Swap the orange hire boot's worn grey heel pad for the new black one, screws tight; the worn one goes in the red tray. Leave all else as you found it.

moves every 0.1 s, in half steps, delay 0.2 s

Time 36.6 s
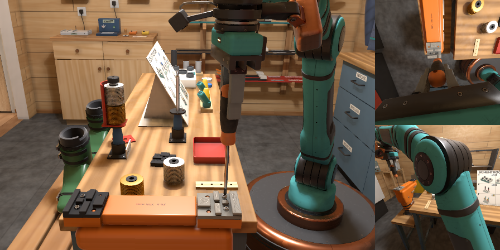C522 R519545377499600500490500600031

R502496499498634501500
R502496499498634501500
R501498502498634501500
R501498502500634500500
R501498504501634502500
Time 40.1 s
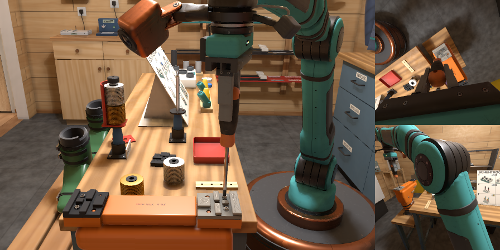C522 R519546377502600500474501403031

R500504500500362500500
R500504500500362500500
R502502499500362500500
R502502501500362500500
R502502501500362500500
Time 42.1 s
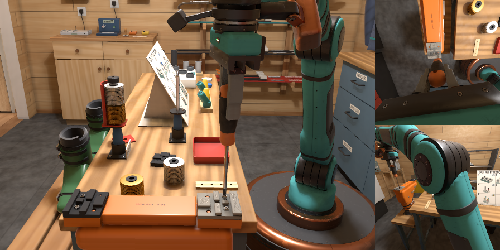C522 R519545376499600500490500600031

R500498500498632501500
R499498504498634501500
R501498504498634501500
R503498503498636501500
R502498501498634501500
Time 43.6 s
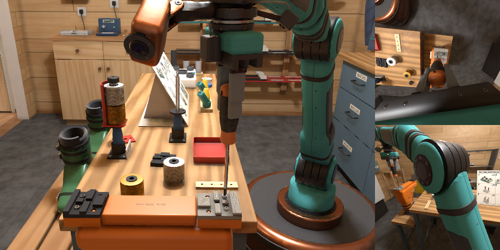C522 R519545377502600500520499402031

R502498501502634499500
R504496501502634499500
R505494503502632499500
R505494503500622500500
R505496503500602500500
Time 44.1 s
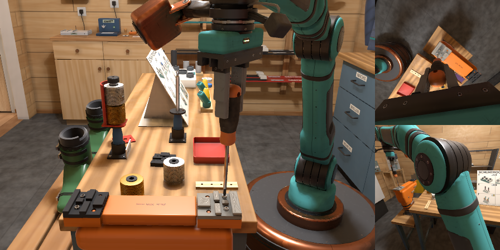C522 R519545377501600499427500431031

R504502501500568500500
R502508501
R502508501
hold
hold
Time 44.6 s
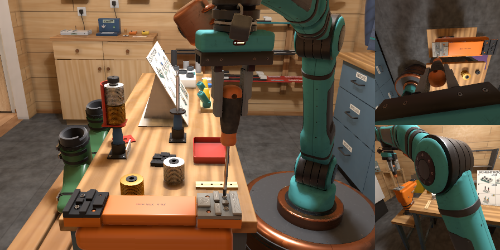C522 R519546377500600498401500483031

R502502501502456499500
R502502501502410499500
R501502502500376500500
R501502502500368500500
R501502502500366500500
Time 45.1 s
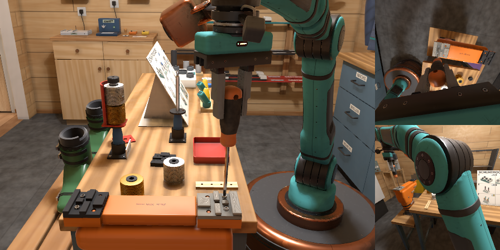C522 R519546377500600499411500454031

R502502501500366500500
R501502502500366500500
R501502502500366500500
R501502502500366500500
R501502502500366500500
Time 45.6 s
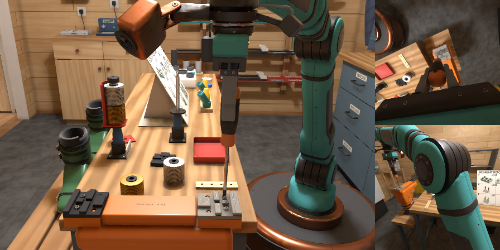C522 R519546377501600500491500400031

R502502501500366500500
R502502501500366500500
R501502502500366500500
R500502500499366498500
R500502500499366498500
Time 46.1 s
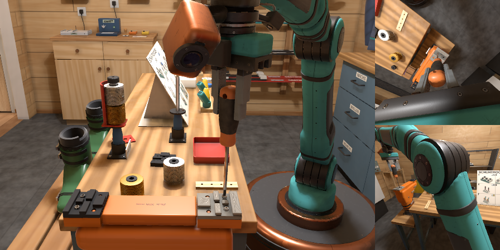C522 R519546377500600501579501439031

R500502500500366500500
R500502500500366500500
R500502500500366500500
R502502499500366500500
R504502501500366500500
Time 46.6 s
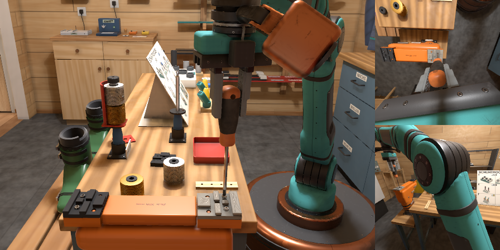C522 R519546377499600501594500534031

R504502501500366500500
R504502501500366500500
R502502499502368499500
R502498499502384499500
R502492501502406499500
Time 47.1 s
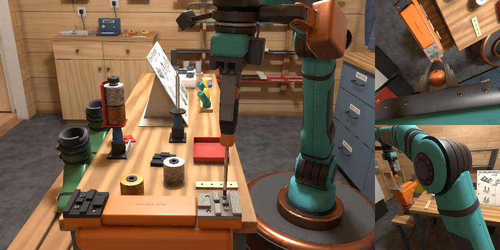C522 R519546376499600500522501598031

R502482501500438500500
R505472505500462500500
R505472505
hold
R502494501501498502500
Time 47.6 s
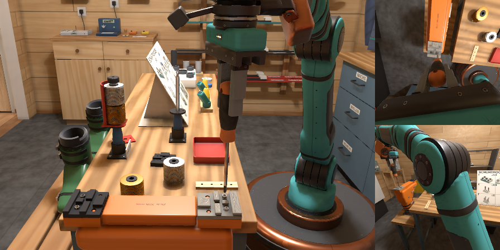C522 R519543376499600500466500594031

hold
hold
R502494499498546501500
R500492500498592501500
R501490498498628501500
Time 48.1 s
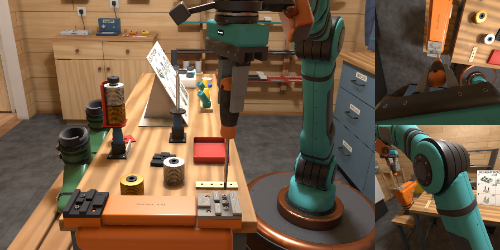C522 R519542377499600500465500594031

R501490498500634500500
R501490496499634498500
R501492496498634501500
R501492496498634501500
R503492497498636501500
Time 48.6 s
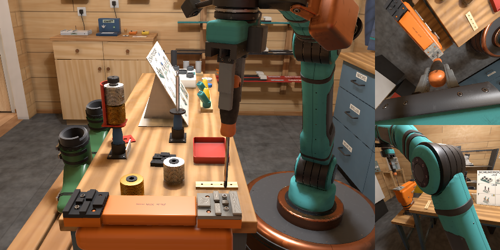C522 R519541375499600501554499584031

R505492495498636501500
R504494493498636501500
R505494490501634502500
R504496491500634500500
R503498489500634500500
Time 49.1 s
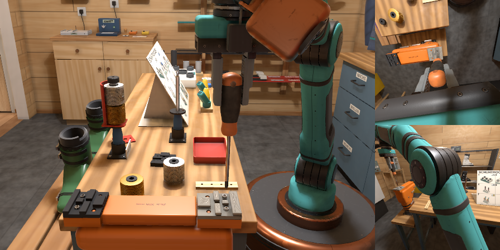C522 R519540374500600501600500497031

R502496491500636500500
R504496493501636502500
R504496493501636502500
R504498493501634502500
R504498493501634502500
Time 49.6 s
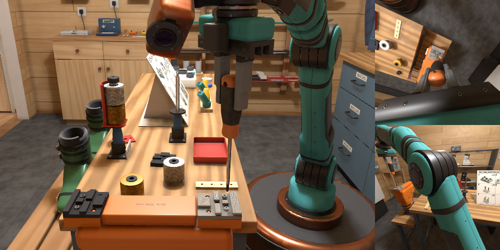C522 R519540372502600500549499413031

R502498493500634500500
R504498493500634500500
R503498495500636500500
R503498497502636499500
R501496498502632499500
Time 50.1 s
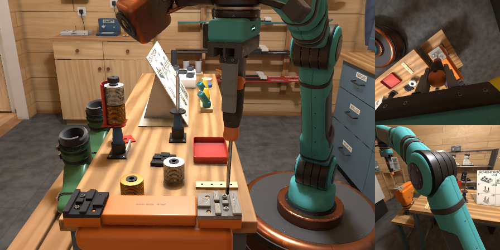C522 R519540370501600498452499412031

R501496498501610498500
R504498499499582498500
R504498499500548500500
R504496501500522500500
R502496501
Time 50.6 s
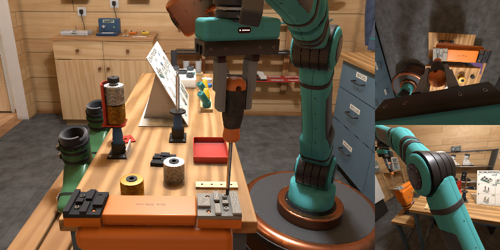C522 R519540369500600498402500478031

hold
hold
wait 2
R500508500
R498518499
R498524499
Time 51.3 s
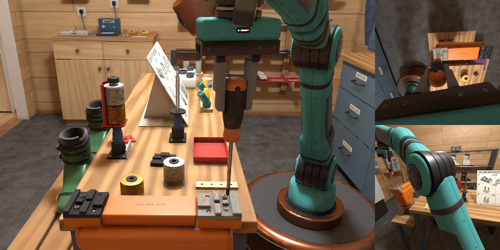C522 R520540369500600499401500483031

R500522500
R502518501
R504514501
hold
R502502501
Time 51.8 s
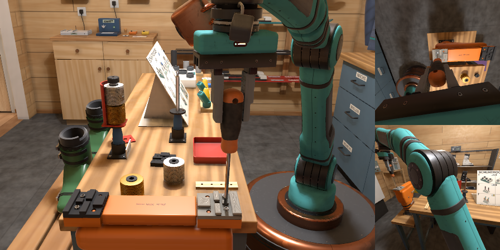C522 R519545369500600499401500483031

R502500501500500500500
hold
hold
R502500501500456500500
R502502499500410500500
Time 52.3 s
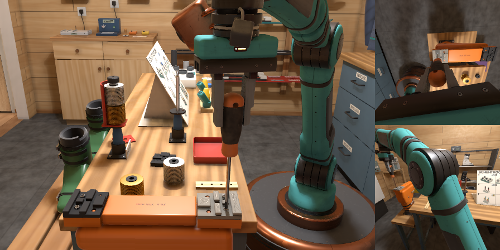C522 R519546368501600498401500483031

R502502499500372500500
R502502499500364500500
R502502501500362500500
R502502501500364500500
R502502501500364500500
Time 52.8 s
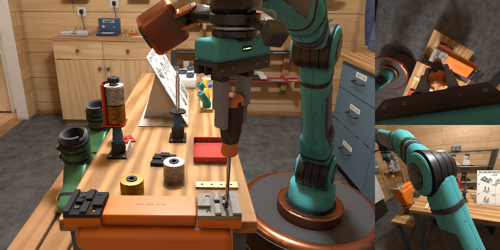C522 R519546368502600499430501429031

R504504501500364500500
R504502501500362500500
R503500503500362500500
R503500503499362498500
R503500503501364498500
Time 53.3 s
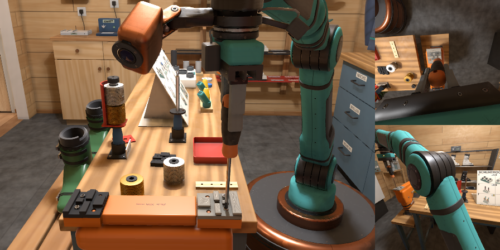C522 R519546368501600501525501403031

R502500501502364499500
R502500501502364499500
R502500501502364499500
R501500504502364499500
R501500504502364499500
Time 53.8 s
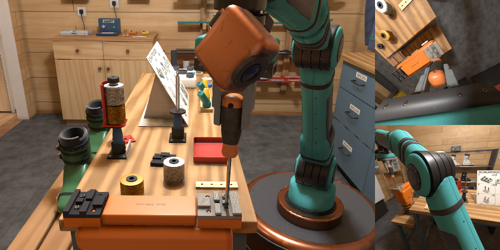C522 R519546368499600502596501472031

R501500504502364499500
R501500502502364499500
R502500501502362501500
R502500501502362501500
R504500501502364501500
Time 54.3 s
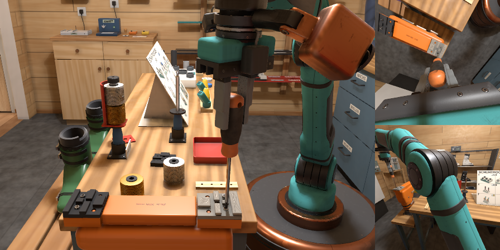C522 R519546368498600500574501567031

R503500503502370501500
R503494503502406501500
R503486503502454499500
R501484502502524499500
R502486501502582501500
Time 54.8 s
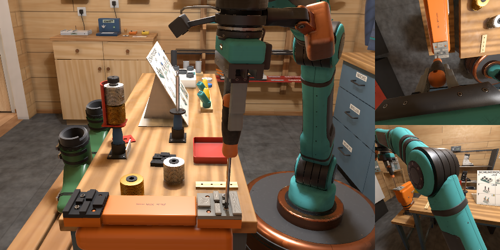C522 R519546368498600498486501599031

R502494501501620502500
R502496501498632501500
R502496501498634501500
R500496500498634501500
R502498499498634501500
